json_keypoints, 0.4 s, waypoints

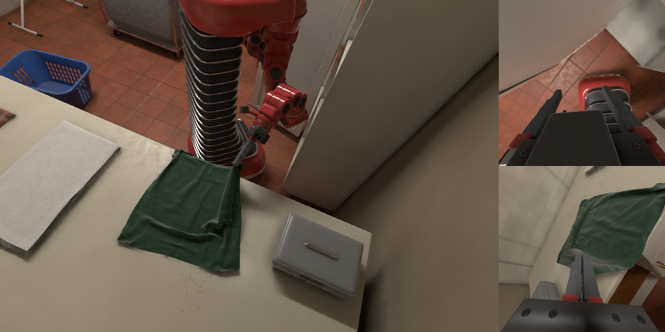R -231 -619 1022, -74 -46 -49, 10 65 -75, 2. L 407 169 697, 0 0 -100, 0 -100 0, 80. Camera -451 -1032 1750, 29 45 -84, 92 -38 12
{"right": {"points": [-142.5, -564.5, 1081.4, -232.5, -626.4, 1030.5, -230.3, -612.2, 1014.1]}, "left": {"points": [407.1, 168.4, 817.0, 406.9, 118.7, 696.9, 406.9, 218.7, 697.1]}}

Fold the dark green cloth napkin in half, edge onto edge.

{"right": {"points": [-173.7, -535.1, 1090.9, -271.3, -586.8, 1042.4, -263.7, -577.6, 1022.8]}, "left": {"points": [407.3, 168.6, 816.8, 407.1, 118.7, 696.7, 407.1, 218.7, 696.9]}}
